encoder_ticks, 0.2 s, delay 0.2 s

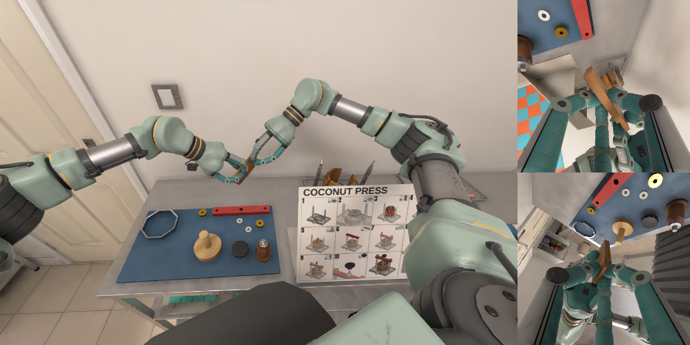R joints 85 56 -76 89 -82 89 12, 526 -215 281, 2 70 -71, -99 10 7, 3, tips 0 -14 146, 5 5 146, -7 5 145. L joints 90 11 -89 81 -86 58 46, 527 -166 248, -3 -71 -71, 100 -3 0, 7, tips 0 15 147, 6 -8 144, -7 -7 143. Torso joints 443. Base. Head -24 41. Camera 104 -37 636, 68 -30 -67, -41 -91 0
3015,2682,1189,3064,1111,3058,2186,3,0,-14,146,5,5,146,-7,5,145,3068,2169,1033,2969,1070,2704,2567,7,0,15,147,6,-8,144,-7,-7,143,443,0,0,2048,1774,2519

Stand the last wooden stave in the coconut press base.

3040,2684,1185,3057,1101,3087,2164,0,0,-4,141,-5,-3,138,3,-2,140,3077,2187,1037,2984,1076,2715,2563,15,0,19,147,11,-9,144,-11,-9,144,443,0,0,2048,1774,2519
